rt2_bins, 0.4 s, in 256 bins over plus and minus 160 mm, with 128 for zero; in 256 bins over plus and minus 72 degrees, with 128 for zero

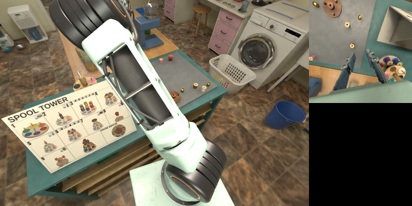R 579 58 191, 0 1 -100, -66 75 1, 40. Base. Head -18 54. Camera -11 113 697, 56 -18 -81, -30 -95 0

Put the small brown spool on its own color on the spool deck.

0 111 56 109 128 128 140 181 128 128 128 128 128
